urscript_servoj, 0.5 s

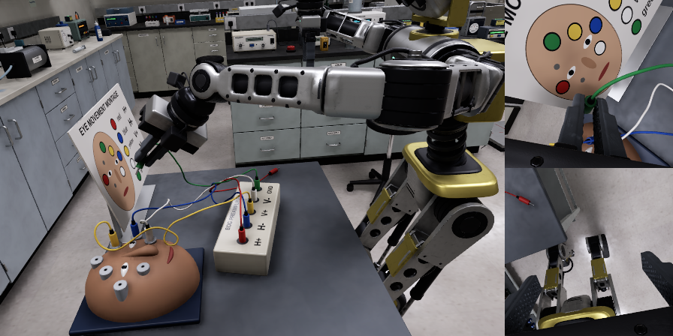R joints 104 38 -66 118 -63 113 -92, 315 -130 278, 0 0 -100, 0 -100 0, 110. L joints 107 52 -107 81 -98 44 -35, 655 304 201, 72 -12 -69, -67 -37 -64, 11. Torso joints 405. Base. Camera 407 880 487, 7 -88 -48, -100 -5 -5
servoj([1.8175, 0.6655, -1.1472, 2.0532, -1.0999, 1.9639, -1.6144]) # right
rq_move(0) # right
servoj([1.8702, 0.9035, -1.8756, 1.4167, -1.7118, 0.7759, -0.6114]) # left
rq_move(228) # left
set_torso([0.405])
set_base([0.000, 0.000, 0.0000])

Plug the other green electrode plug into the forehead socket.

servoj([1.7360, 0.9455, -1.7312, 1.0329, -1.4034, 0.7484, -0.4539]) # left
rq_move(254) # left
set_base([0.000, 0.000, -0.0001])
